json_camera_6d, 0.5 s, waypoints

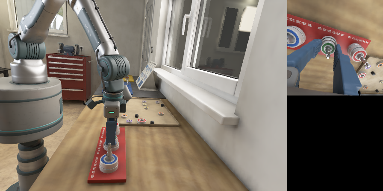R -117 143 570, -10 92 37, -12 -38 92, 39. Base. Camera 1156, 9 -96 -27
{"arm": {"position": [-0.117, 0.143, 0.570], "rotation": [-0.988, -0.049, -0.148, -0.119, -0.382, 0.916], "gripper": 0.039}, "base": [0.000, 0.000, 0.000]}

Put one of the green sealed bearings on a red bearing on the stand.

{"arm": {"position": [-0.118, 0.145, 0.570], "rotation": [-0.988, -0.048, -0.149, -0.119, -0.383, 0.916], "gripper": 0.054}, "base": [0.000, 0.000, 0.000]}
